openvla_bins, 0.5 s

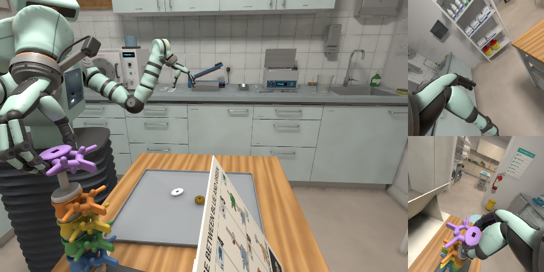R -204 28 320, 39 89 24, -29 36 -89, 37, tips 13 13 105, 18 63 105, 4 63 105. L -100 -247 1147, 1 93 37, -98 8 -17, 81, tips 13 10 103, 18 -89 104, 3 -90 105. Base. Camera 1305, -1 -93 -37

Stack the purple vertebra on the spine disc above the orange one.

128 132 130 128 128 128 70 128 128 128 128 128 128 128 128 128 128 128 128 128 128 128 255 128 128 128 128 128 128 128 128 128 128 128 128
